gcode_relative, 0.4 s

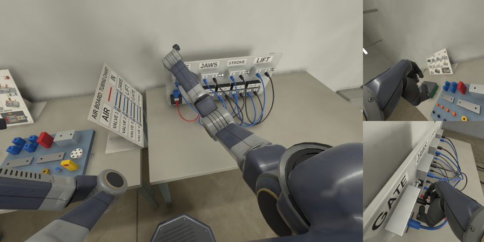R 707 -278 1038, 45 8 -89, -18 -97 -17, 10, tips 18 29 107, 18 62 108, 7 45 63, -11 43 55, -23 42 51. L 481 420 1209, 47 33 -82, -67 -47 -57, 9, tips 17 -30 106, 18 -65 108, 7 -43 74, -10 -40 66, -21 -39 59. Base. Head -20 50. Camera 107 -26 1514, 60 -22 -77, -34 -94 0

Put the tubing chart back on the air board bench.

T1 G91 G1 X-1.5 Y0.1 Z2.9 A0.0 B0.0 C0.0 S9.3
T1 M100 (thumb) 0.0 0.9 -0.6
T1 M100 (index) -0.6 1.4 0.1
T1 M100 (middle) -0.5 -2.3 9.0
T1 M100 (ring) 0.7 -2.6 7.4
T1 M100 (little) 1.9 -2.4 5.2
T2 G91 G1 X0.0 Y0.0 Z0.0 A0.0 B0.0 C0.0 S9.0
